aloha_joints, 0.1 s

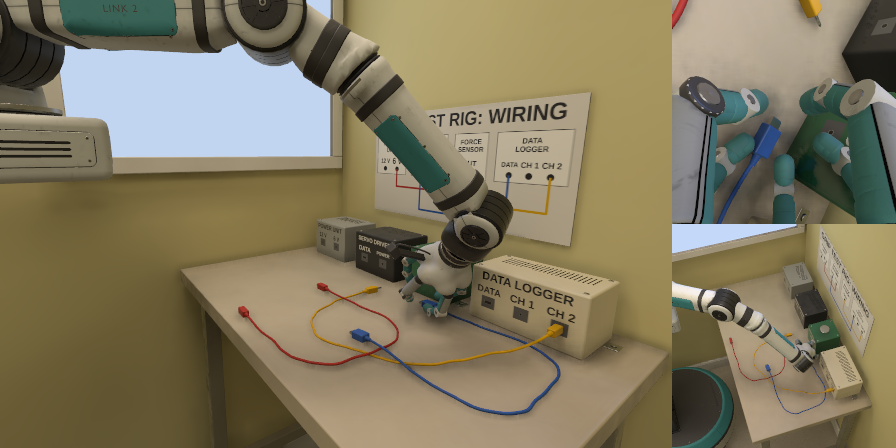R joints 36 80 57 -130 -64 121, 671 -233 38, 30 63 -72, 95 -22 21, 49, tips 0 -33 146, 31 -10 146, 19 26 146, -19 26 146, -32 -10 146. Torso joints 794. Camera 100 -670 315, 61 77 -20, 79 -62 1
[0.632, 1.391, 0.993, -2.275, -1.120, 2.116, 0.31, 0.000, -0.033, 0.146, 0.031, -0.010, 0.146, 0.019, 0.026, 0.146, -0.019, 0.026, 0.146, -0.032, -0.010, 0.146, 0.794]

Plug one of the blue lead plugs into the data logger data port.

[0.629, 1.422, 0.963, -2.272, -1.118, 2.115, 0.31, 0.000, -0.032, 0.147, 0.031, -0.010, 0.146, 0.020, 0.027, 0.147, -0.019, 0.026, 0.146, -0.032, -0.010, 0.146, 0.794]
